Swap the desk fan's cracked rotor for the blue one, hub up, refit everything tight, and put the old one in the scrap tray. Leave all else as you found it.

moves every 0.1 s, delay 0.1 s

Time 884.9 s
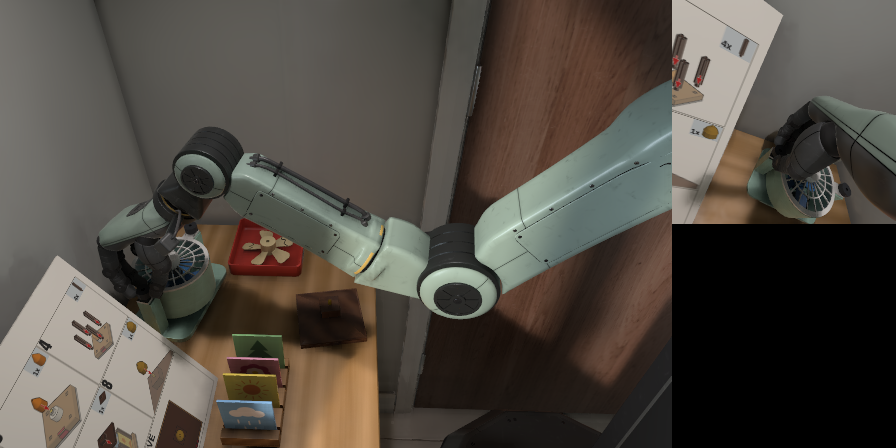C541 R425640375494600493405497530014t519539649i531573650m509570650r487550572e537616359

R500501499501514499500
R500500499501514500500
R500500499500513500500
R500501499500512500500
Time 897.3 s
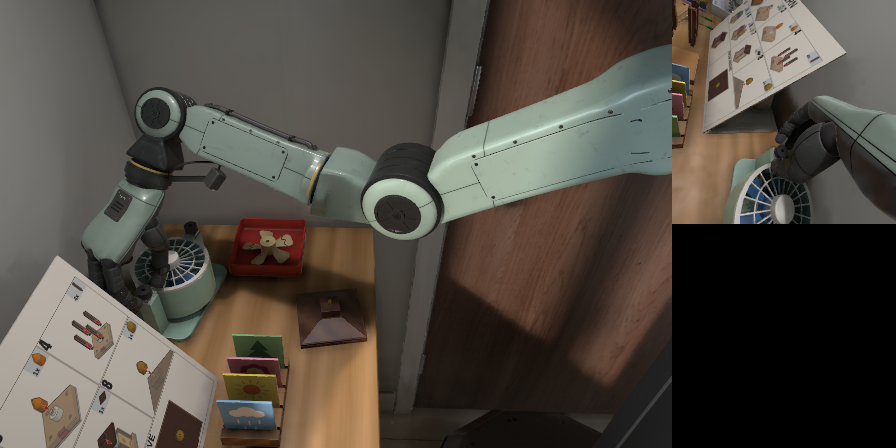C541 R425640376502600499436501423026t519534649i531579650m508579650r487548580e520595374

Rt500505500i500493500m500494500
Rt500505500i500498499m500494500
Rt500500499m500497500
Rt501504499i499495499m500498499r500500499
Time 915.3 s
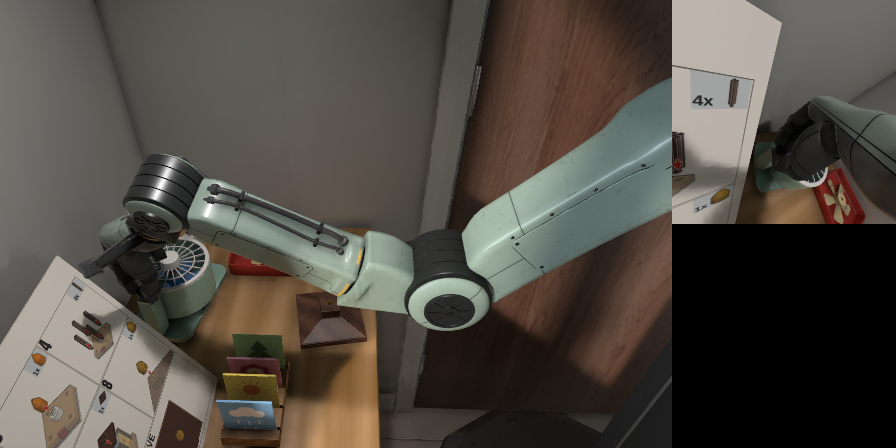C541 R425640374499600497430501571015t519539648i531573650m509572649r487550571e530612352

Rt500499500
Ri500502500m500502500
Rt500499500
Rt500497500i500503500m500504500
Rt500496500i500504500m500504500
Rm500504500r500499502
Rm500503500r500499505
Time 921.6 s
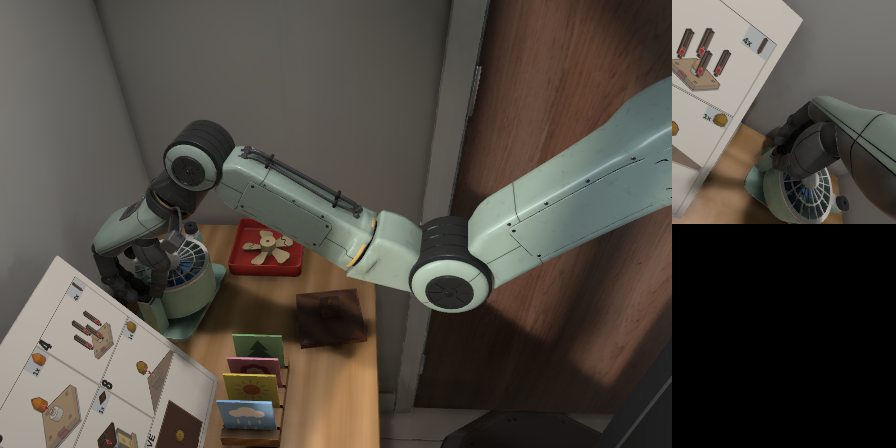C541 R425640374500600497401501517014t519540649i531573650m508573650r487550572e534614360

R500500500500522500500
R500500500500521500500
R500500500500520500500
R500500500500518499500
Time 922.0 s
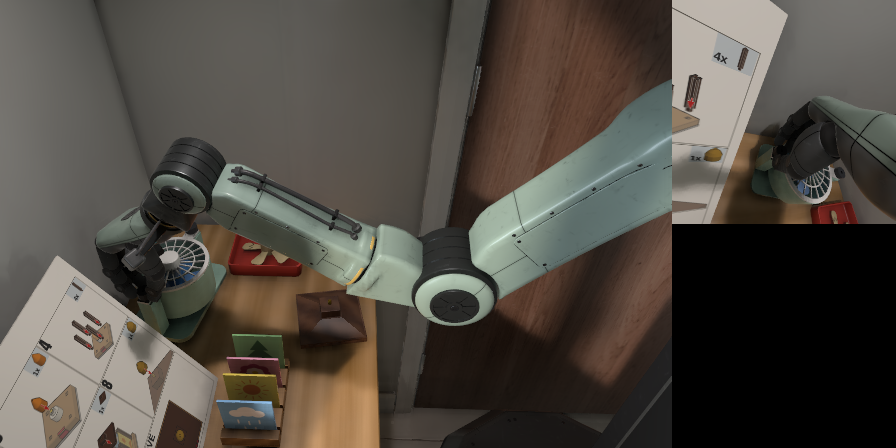C541 R425640374499600496413501550014t519539649i531573650m508573650r487550572e533614355

R500500500500515499500
R500500500500512500500
R501500500500508500500t501503499m500499500
hold
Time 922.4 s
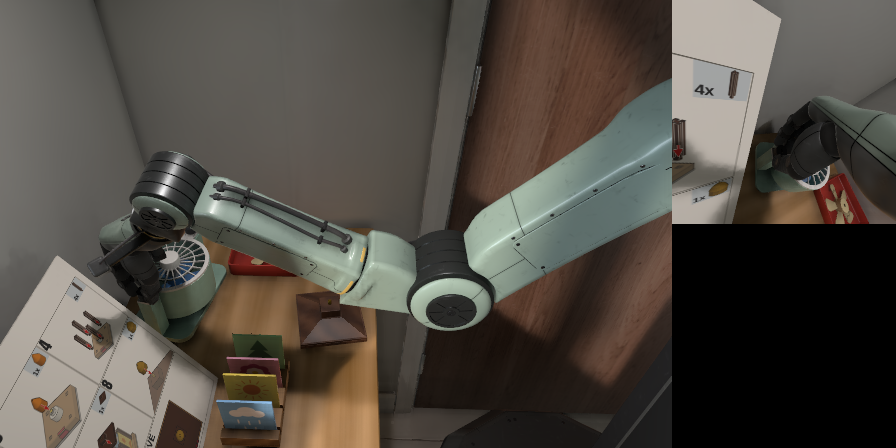C541 R425640374498600496428501569014t519539649i531572650m508573650r487550572e531612352

hold
Rt500502499i499498499
Rt500501500i500499500m500500499
Rt500499500i500501500m500501500
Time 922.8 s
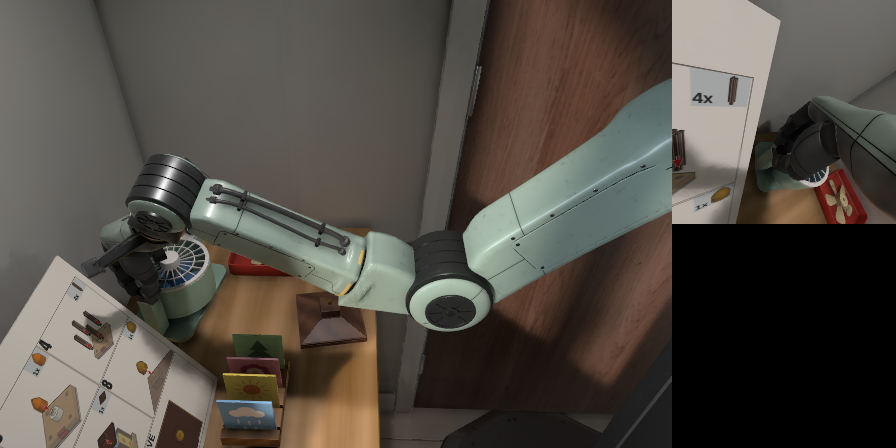C541 R425640374498600496430501571014t520539648i531573650m508573650r487550572e531612352

hold
Rt500499500i500501500m500501500
Rt500499500i500501500m500502500
Rt500497500i500503500m500504500
Rt500495500i500506499m500505500r500499502
Rr500499505
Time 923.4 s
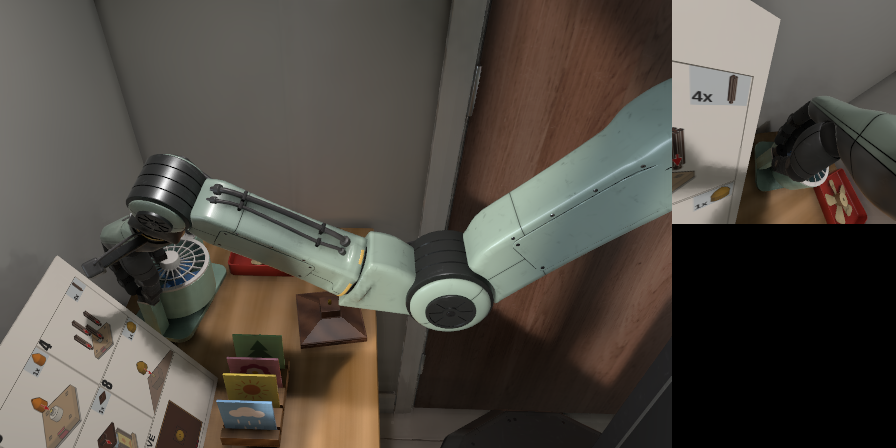C541 R425640374498600496429501571021t520536649i531576650m508577650r487550572e531612352

Ri500503500r500499506
Ri500500501r500499505
hold
hold
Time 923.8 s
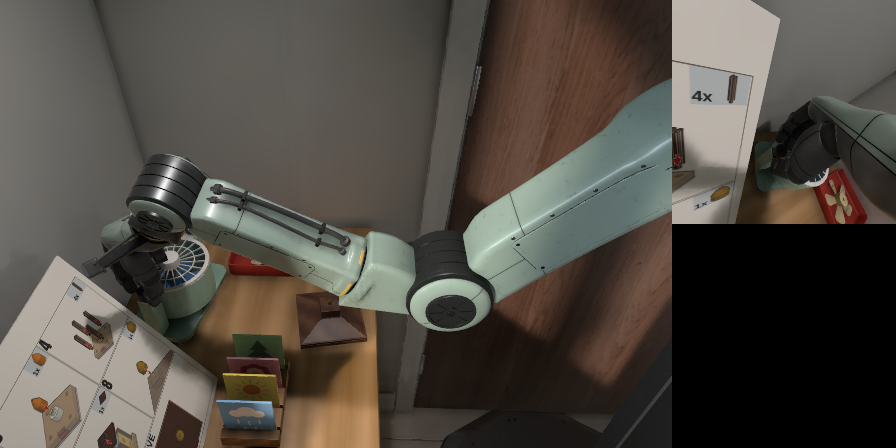C541 R425640374498600496429501571027t519533648i531580650m508579650r487549578e531612352

R500499500501493500500r500500501
R500500500501486501500
R500500501500480501500
R500500501500476500500
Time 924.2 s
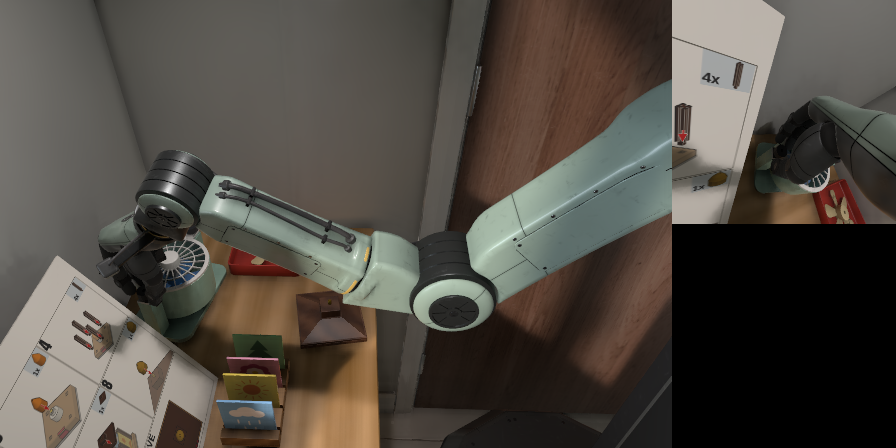C541 R425640373498600497420500560027t519533649i531579650m508579650r487549580e532613353

R500500501500473501500
R500501500500470501500
R500500500500467501500
R499499501499466501500
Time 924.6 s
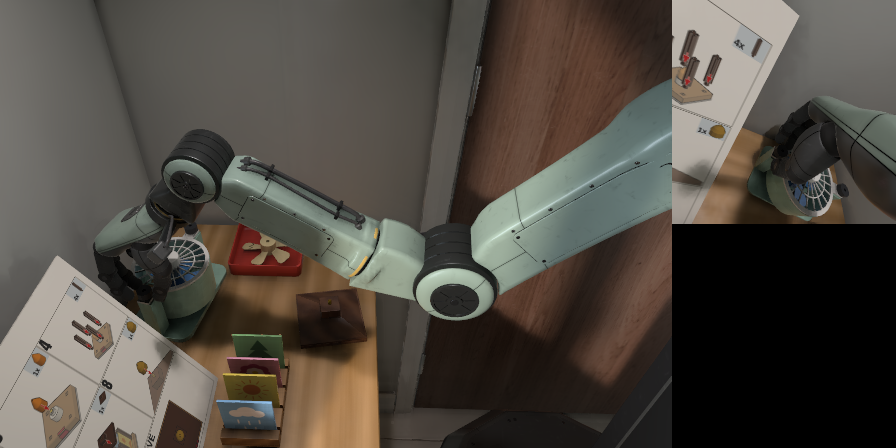C541 R425640374499600497402499520027t519533649i531579650m508579650r487549580e535615358

R499500502499466501500
R500500501500466501500
R500500501500466501500
R500499501499468500500
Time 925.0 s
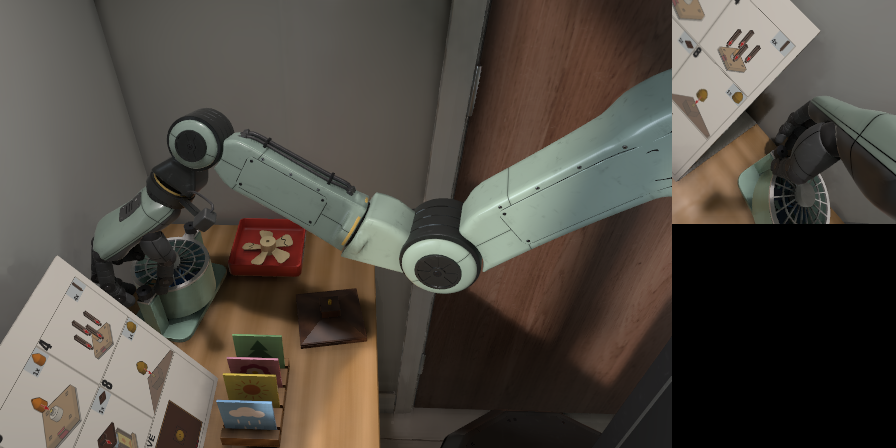C541 R425641375499600498405498468027t519533649i531579650m508579650r487549580e532611366

R500499501499471500500
R500499500500474500500
R500500500501478499500
R499499500502484499500
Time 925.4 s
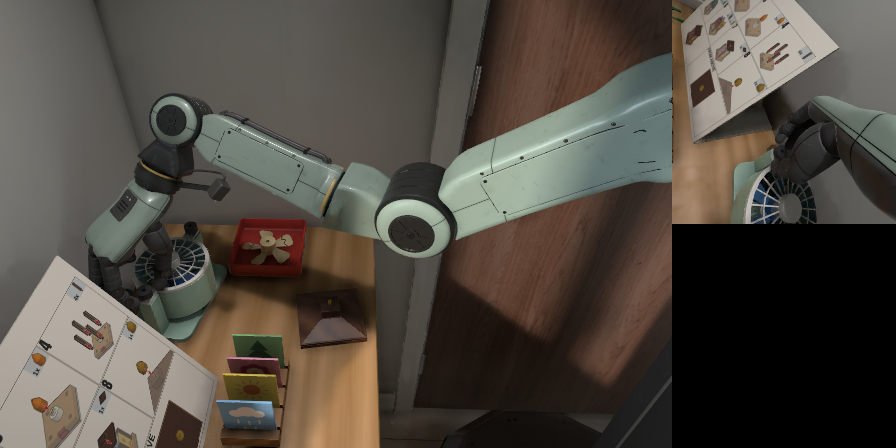C541 R425640375500600498428498431027t519533649i531579650m508579650r487549580e524601372

R500499500501491499500
hold
R500500500
hold
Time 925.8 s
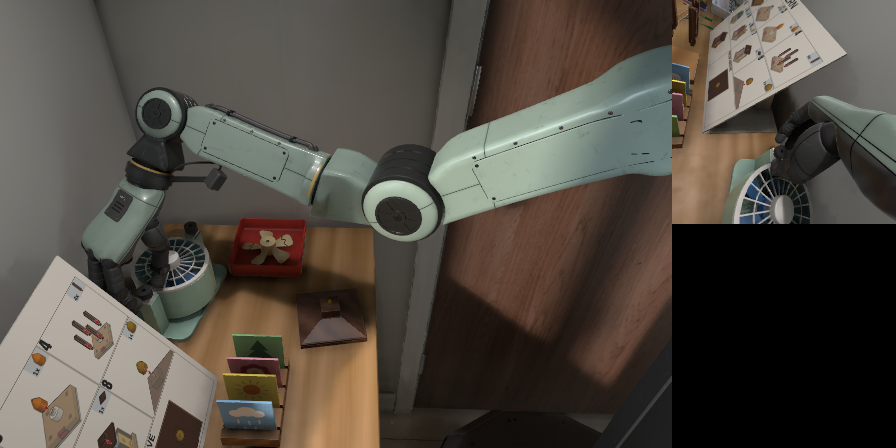C541 R425640375501600499436500423027t519533649i531579650m508579650r487549580e520595374

Rt500501500i500496499m500499500
Rt500505500i500493499m500496500
hold
Rt500504500i500496500m500495500
Rt500504500i500496500m500495500
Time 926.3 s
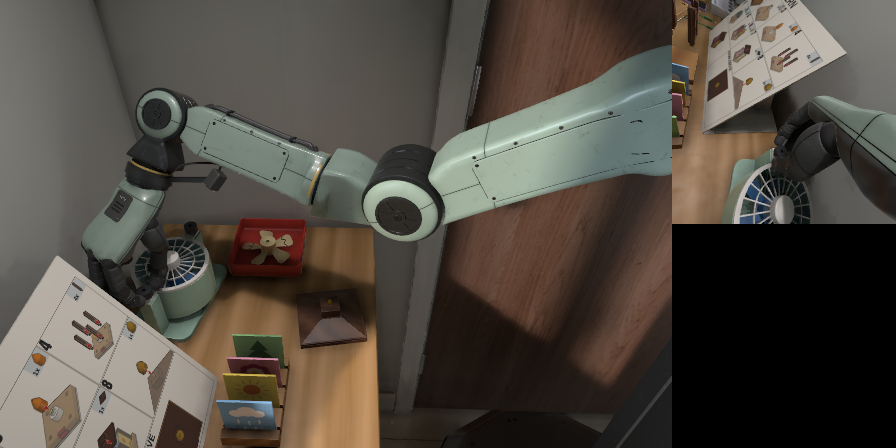C541 R425640375501600499436500423018t520537649i531573650m508576650r487549580e520595374

Rt500499500i499496500m500495500
Ri499501500m500495500
Rt500504499i499499499m500500499
Rt500508499i499497499m500499499r500500497
Rt500505499i500497500r500500496
hold
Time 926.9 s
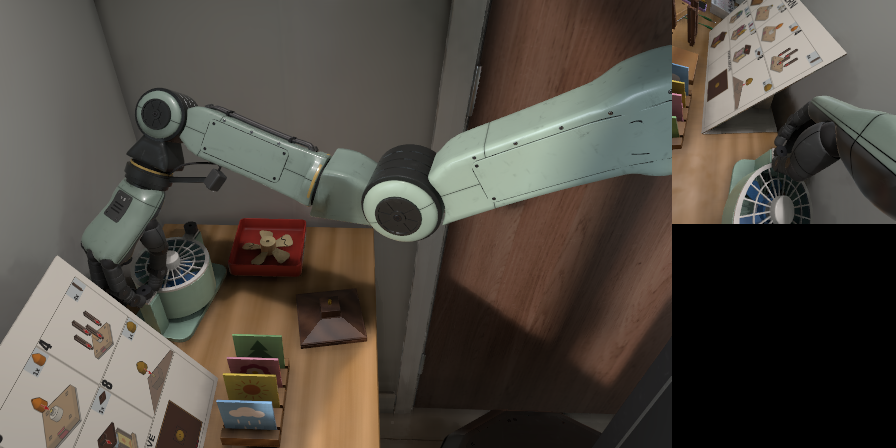C541 R425640375501600499436500423015t520538649i531572650m508572650r487549579e520595374

Ri500497499r500500497
Rm500498499r500501497
hold
hold
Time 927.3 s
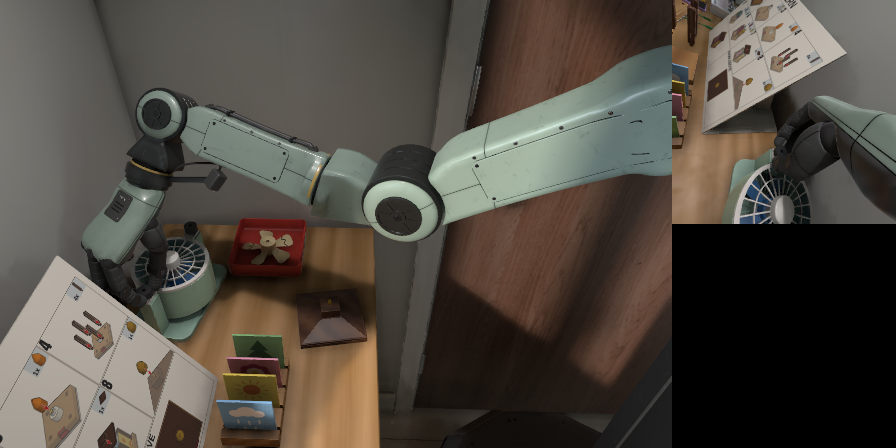C541 R425640375501600499436500423014t519538649i531572650m508572650r487549573e520595374

R500500500500502500500r500500499
R500500500500507500500t500504499
R500500500500511500500
R500500500500514500500r500501499
R500500500500517500500t501504499
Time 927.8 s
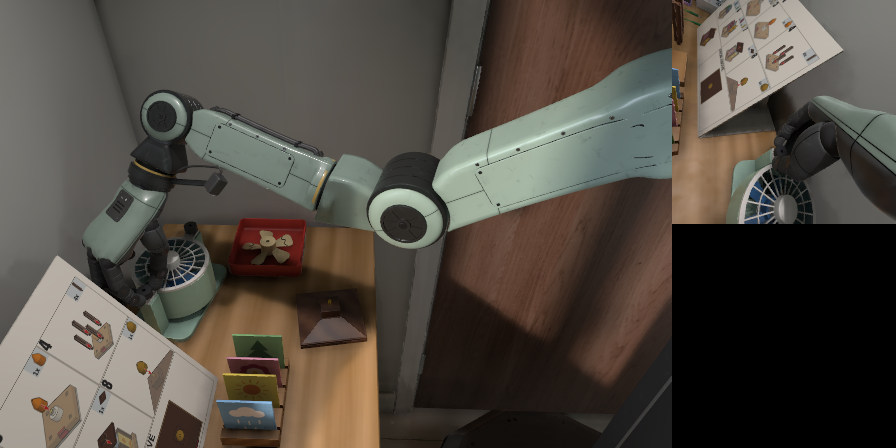C541 R425640375501600499429500430014t519538649i531572650m508572649r487549573e522598373

R500500500500519500500t502505499i499497499
R500500500501520500500r499500499
R500500500501522500500
R500500500500523500500r500500499
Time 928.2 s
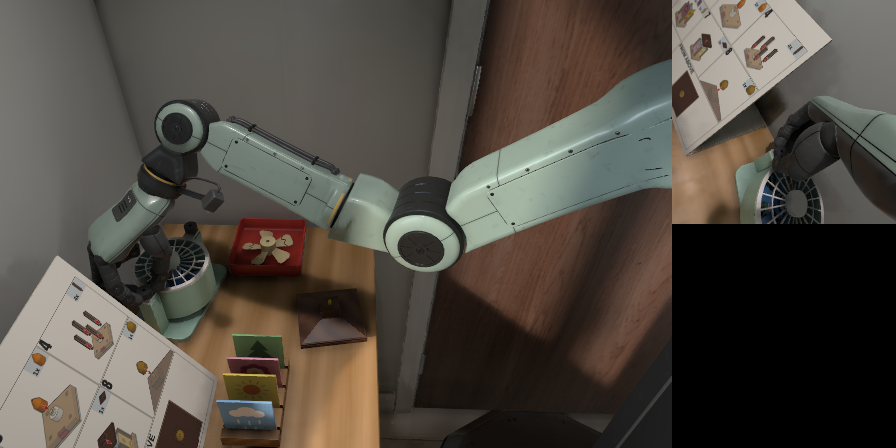C541 R425640375501600499412500453014t519539648i531572650m508572649r487550572e527606369

R501500499500524500500
R500500500500525500500
R500500499500525500500
R500500499501525500500
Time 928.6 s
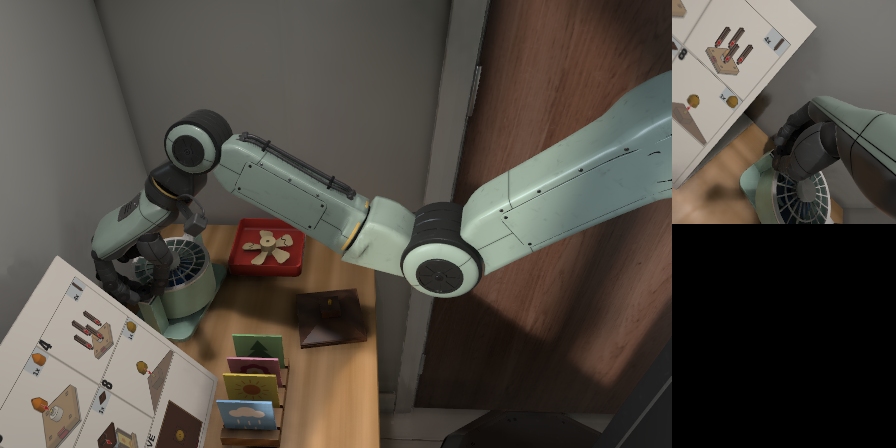C541 R425640375501600498401500488014t519539649i531572650m508572649r487550571e532612364

R500500499501524500500
R500500500500524500500
R500500500500524500500
R500500499500522499500
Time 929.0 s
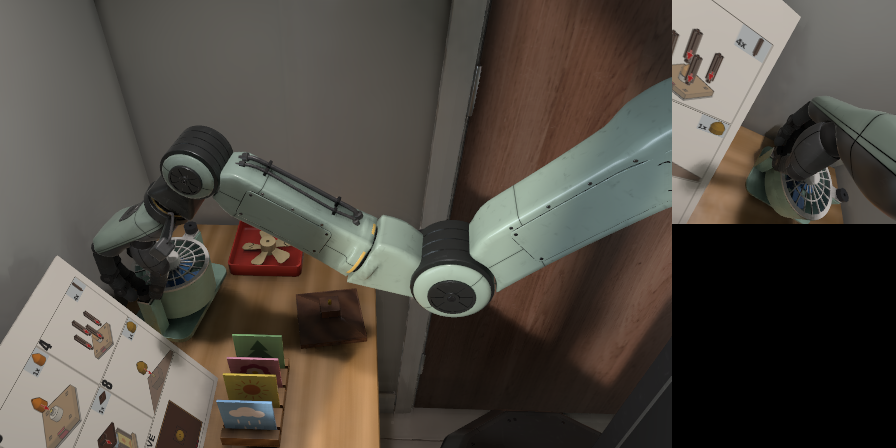C541 R425640374500600497404500526014t519539649i531572650m508572649r487550571e534614358

R500500499500521499500
R500500499500519500500
R500500500500517500500
R500500500500515500500
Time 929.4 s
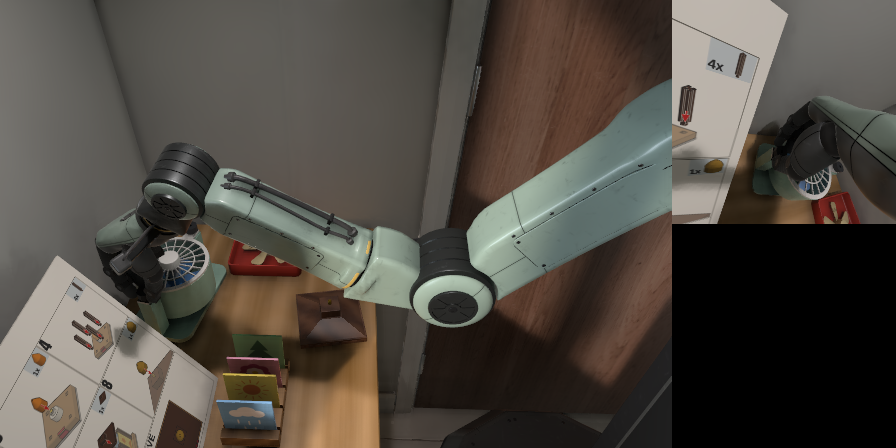C541 R425640374499600497417501556014t519539649i531572650m508572649r487550571e532613354

R500500500500513500500
R500499499501509500500
hold
R500500500
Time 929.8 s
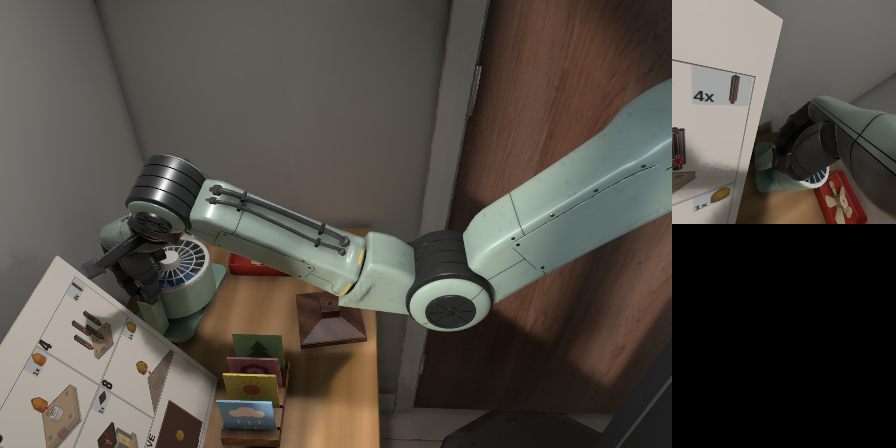C541 R425640374498600497430500571014t519539649i531572650m508572649r487550571e531612352

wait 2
Rt501503500i500498500m500499500
Rt499500500i500499500m500499500
Rt500499500i500501500m500501500
hold
Rt501499500i500502500m500502500
Rt500499500m500502500
Rt500495500i500505500m500506500
Rt500496500i500505500r500499504
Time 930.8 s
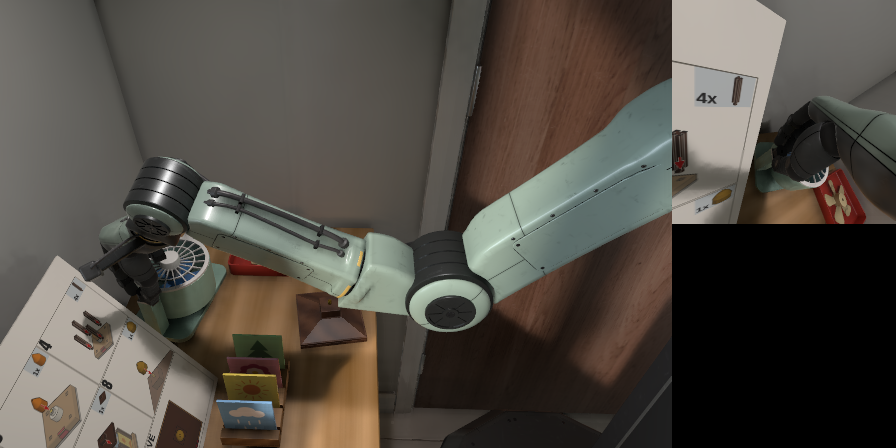C541 R425640374498600498430500571018t519537649i531574650m508574650r487550571e530612351

Rr500499506
Rr500499506
Rr500499505
hold
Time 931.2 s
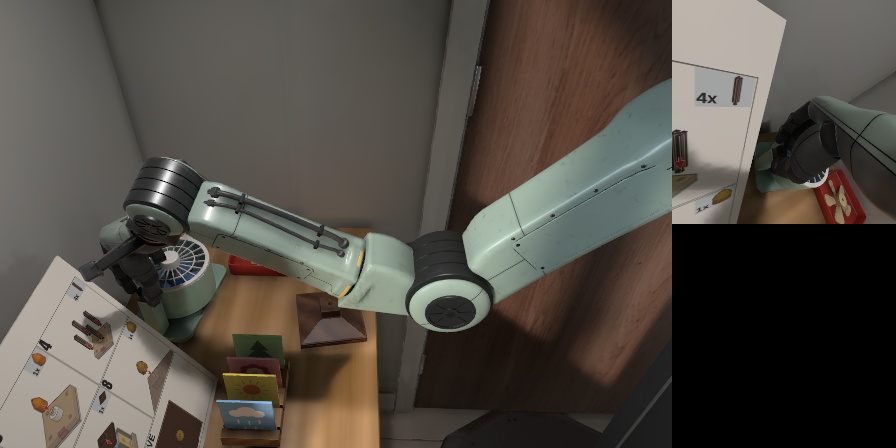C541 R425640374498600498430500571026t519533649i531579650m508579650r487549576e530612351

hold
R500500500500493500500r500500501
R500500500500485500500
R501500501500480500500
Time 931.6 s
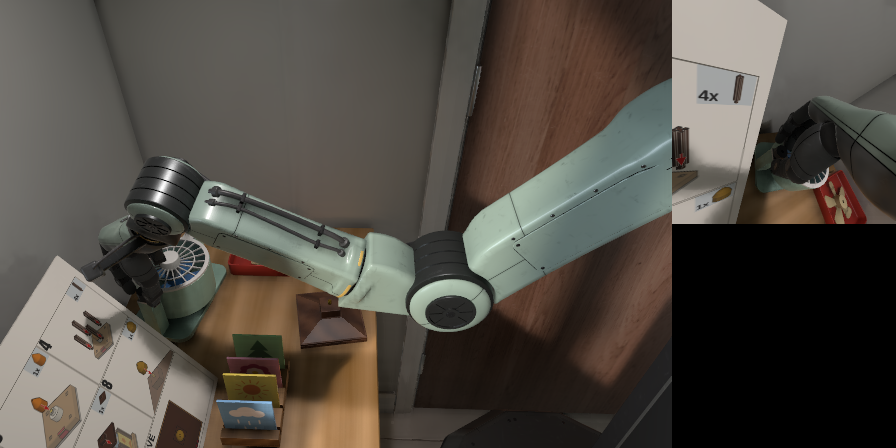C541 R425640374498600498427500568027t519533649i531579650m508579650r487548579e531612352

R501499501500476500500
R501500501500472500500
R500500500500469501500
R500500500499468501500
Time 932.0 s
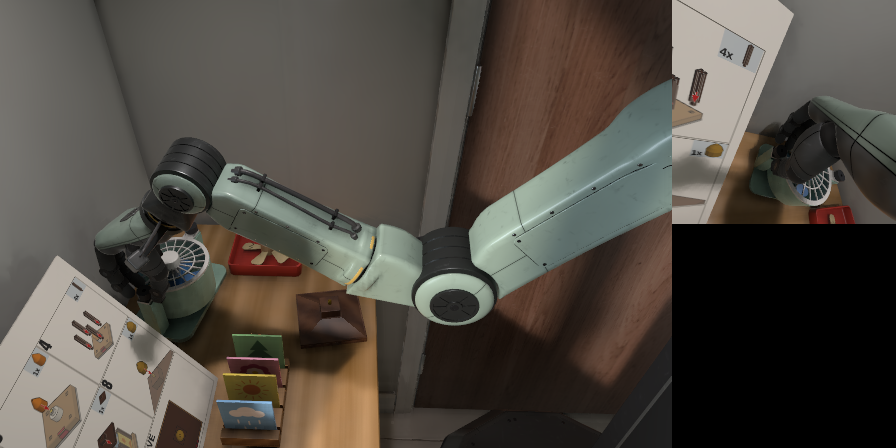C541 R425640374500600498407500537027t519533649i531579650m508579650r487548580e534614356

R500500501499466500500
R499500501500465500500
R499500501500466501500
R500499500499467501500
